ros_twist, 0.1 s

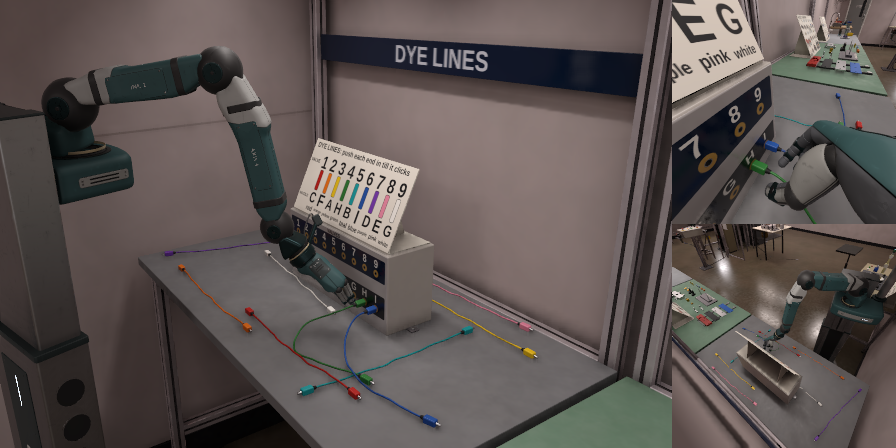R 433 -455 85, 60 8 -80, -18 -96 -23, 15, tips 15 26 124, 15 68 125, 6 44 71. Base. Camera -564 -1334 737, 70 63 -34, 67 -74 -1

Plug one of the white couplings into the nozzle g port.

twist: {linear: {x: 0.005, y: 0.045, z: 0.009}, angular: {x: -0.65, y: 0.49, z: 0.97}}
gripper: {position: 0.016}
thumb: {thumb_x: 0.000, thumb_y: 0.000, thumb_z: 0.000}
index: {index_x: 0.000, index_y: 0.000, index_z: 0.000}
middle: {middle_x: -0.001, middle_y: 0.001, middle_z: 0.012}
cmd_vel: {linear: {x: 0.000, y: 0.000}, angular: {z: 0.00}}
